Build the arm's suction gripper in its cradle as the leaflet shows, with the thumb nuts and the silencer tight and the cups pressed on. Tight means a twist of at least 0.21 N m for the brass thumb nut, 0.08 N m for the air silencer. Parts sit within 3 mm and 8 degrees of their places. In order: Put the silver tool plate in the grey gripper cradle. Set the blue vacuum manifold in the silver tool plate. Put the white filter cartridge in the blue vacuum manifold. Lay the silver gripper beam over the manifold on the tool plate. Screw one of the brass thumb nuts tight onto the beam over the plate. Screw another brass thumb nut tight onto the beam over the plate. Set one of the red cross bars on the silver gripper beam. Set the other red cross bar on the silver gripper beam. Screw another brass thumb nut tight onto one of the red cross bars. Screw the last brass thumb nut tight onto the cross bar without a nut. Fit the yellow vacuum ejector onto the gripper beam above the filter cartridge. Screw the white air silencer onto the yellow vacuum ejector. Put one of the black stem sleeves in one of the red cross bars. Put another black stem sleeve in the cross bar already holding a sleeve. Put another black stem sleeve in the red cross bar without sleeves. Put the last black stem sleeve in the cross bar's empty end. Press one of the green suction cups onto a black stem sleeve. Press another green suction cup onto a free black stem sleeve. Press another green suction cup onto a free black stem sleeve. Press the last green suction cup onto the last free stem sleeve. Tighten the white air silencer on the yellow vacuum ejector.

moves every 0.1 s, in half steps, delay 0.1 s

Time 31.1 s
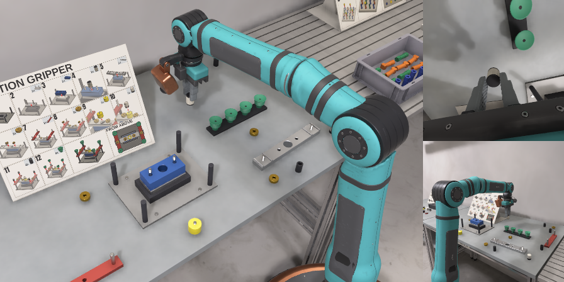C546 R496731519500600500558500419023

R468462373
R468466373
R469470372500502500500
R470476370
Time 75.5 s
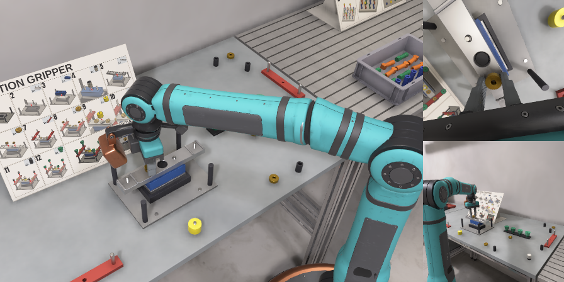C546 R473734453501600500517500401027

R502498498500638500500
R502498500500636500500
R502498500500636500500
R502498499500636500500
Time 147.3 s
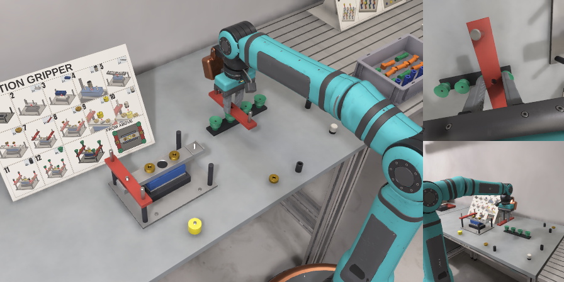C546 R526730507500600500421501439030

R412470385
R412474385
R416478389
R431490405
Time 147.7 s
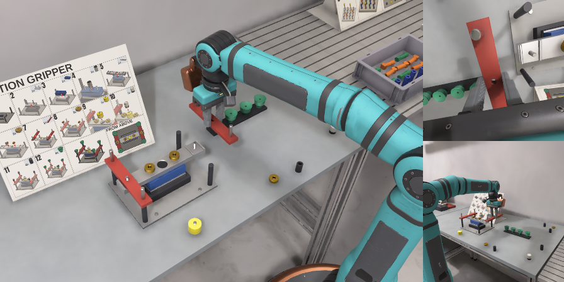C546 R510726486500600500420501440030

R447502427
R470506457
hold
hold
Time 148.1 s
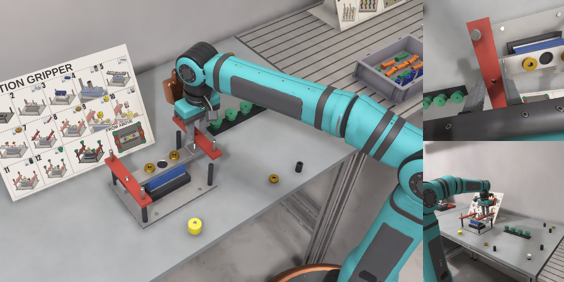C546 R502726475500600500420500440030

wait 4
R503498500
hold
hold
R503496500
hold
hold
R503504500500502500500
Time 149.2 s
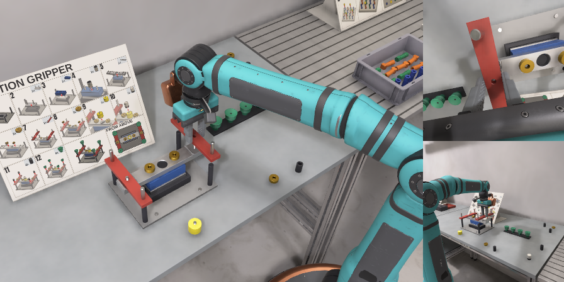C546 R501726475500600500420500440030

R503512500
R501520498
R501522498
R501528498
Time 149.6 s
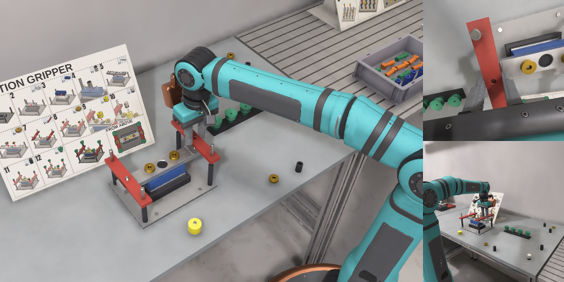C546 R501729475500600500420500440030

R503530500
R503526500
R503518500
hold
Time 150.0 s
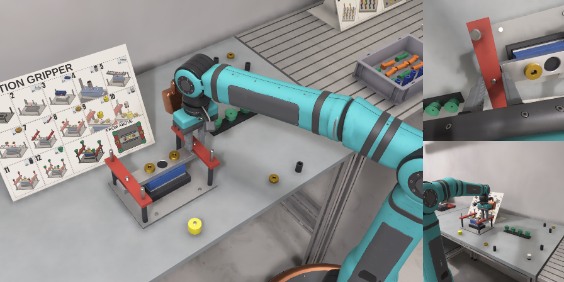C546 R501734475500600500420500440030

hold
R500500500
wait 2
R501502498500500500510
hold
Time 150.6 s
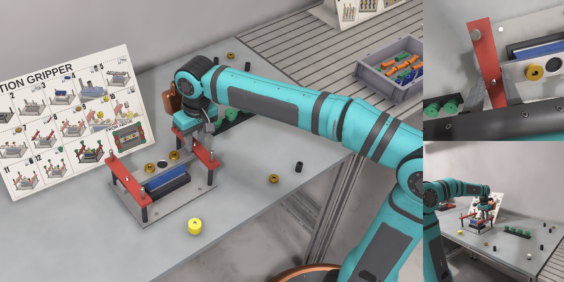C546 R501734475500600500420500440031

hold
hold
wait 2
R503474500
R508450499500496500500
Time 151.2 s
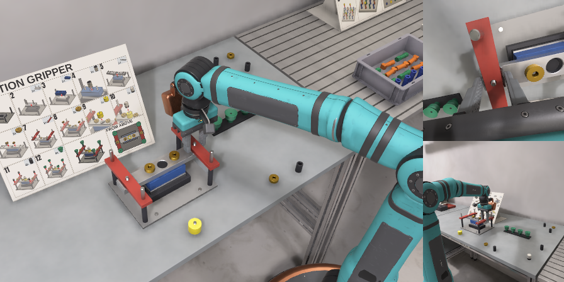C546 R501734475500600500420500440040

R529432494500486500500
R553430490500472500500
R571434487502464501500
R581444485500458500500
